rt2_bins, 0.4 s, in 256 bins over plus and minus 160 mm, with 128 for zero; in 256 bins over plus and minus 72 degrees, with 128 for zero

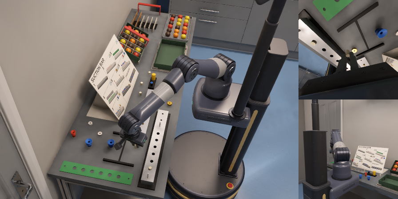R 405 477 101, -7 -28 -96, 97 -25 0, 13. Base. Camera 227 1280 1213, 11 -70 -71, -98 -20 5

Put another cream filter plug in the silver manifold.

0 75 163 120 128 128 128 240 128 128 128
